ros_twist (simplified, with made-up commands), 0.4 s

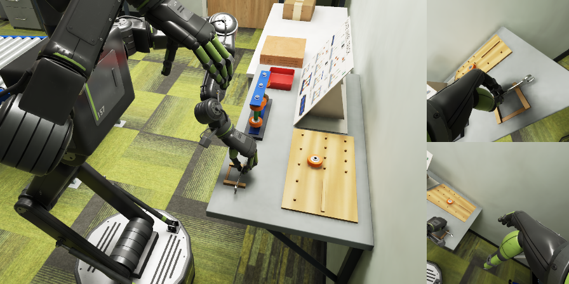R 405 -136 1282, 0 0 -100, 100 0 0, 96, tips 15 -12 123, 21 106 124, 4 106 125, -13 107 122, -28 104 102. L 463 68 834, 1 1 -100, -100 2 -1, 0, tips 14 -40 124, 22 -53 125, 5 -54 124, -11 -43 56, -22 -42 51. Base. Camera 590 -652 1599, -22 71 -67, 96 26 -3

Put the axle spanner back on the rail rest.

right_twist: {linear: {x: 0.000, y: 0.001, z: 0.000}, angular: {x: 0.00, y: 0.00, z: 0.00}}
right_gripper: {position: 0.096}
right_thumb: {thumb_x: 0.000, thumb_y: 0.000, thumb_z: 0.000}
right_index: {index_x: 0.000, index_y: 0.000, index_z: 0.000}
right_middle: {middle_x: 0.000, middle_y: 0.000, middle_z: 0.000}
right_ring: {ring_x: 0.000, ring_y: 0.000, ring_z: 0.000}
right_little: {little_x: 0.000, little_y: 0.000, little_z: 0.000}
left_twist: {linear: {x: -0.001, y: -0.001, z: -0.015}, angular: {x: 0.00, y: 0.00, z: 0.00}}
left_gripper: {position: 0.000}
left_thumb: {thumb_x: -0.003, thumb_y: 0.000, thumb_z: -0.002}
left_index: {index_x: 0.000, index_y: 0.000, index_z: 0.000}
left_middle: {middle_x: 0.000, middle_y: 0.000, middle_z: 0.000}
left_ring: {ring_x: 0.000, ring_y: 0.000, ring_z: 0.000}
left_little: {little_x: 0.000, little_y: 0.000, little_z: 0.000}
cmd_vel: {linear: {x: 0.000, y: 0.000}, angular: {z: 0.000}}
